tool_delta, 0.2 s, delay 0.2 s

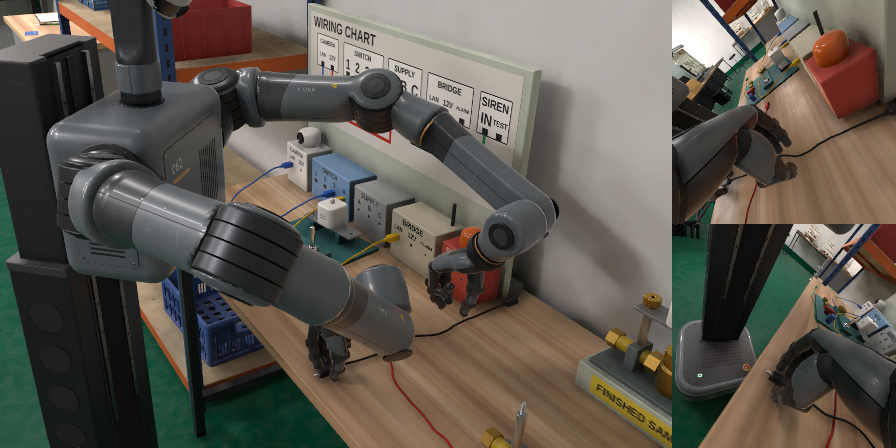R -2 731 925, -4 100 -3, -54 0 84, 23, tips 17 27 123, 25 66 124, 6 66 124, -13 40 67. L 220 666 1021, 0 100 0, 68 0 -73, 24, tips 17 -26 124, 25 -67 125, 6 -67 125, -13 -40 66. Base. Camera 747, 1 45 89, 100 -2 0

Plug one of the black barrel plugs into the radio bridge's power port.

R500499500500500500489t499505500i500494500m500494501r500500500 L500500500500500500501t500500500i500499500m500500500r500500499 B500500500
